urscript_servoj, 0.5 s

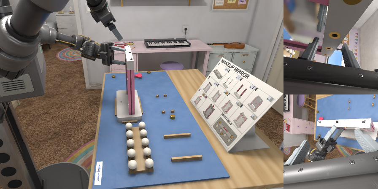R joints 140 39 -94 133 -59 8 23, 440 -111 1246, 53 45 -72, 7 -87 -50, 110. L joints 64 29 -87 131 19 -47 -35, 492 -48 1097, 63 -78 -1, 1 -1 100, 56. Torso joints 713. Base. Camera 225 -925 1386, 34 81 -48, 92 -38 0
servoj([2.4484, 0.6810, -1.6453, 2.3272, -1.0261, 0.1429, 0.4006]) # right
rq_move(0) # right
servoj([1.1123, 0.5065, -1.5268, 2.2818, 0.3313, -0.8119, -0.6049]) # left
rq_move(126) # left
set_torso([0.713])
set_base([0.000, 0.000, 0.0000])

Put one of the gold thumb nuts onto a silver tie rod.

servoj([1.0366, 0.5185, -1.5010, 2.3850, 0.3875, -0.8756, -0.7286]) # left
rq_move(124) # left
set_base([0.000, 0.000, 0.0001])
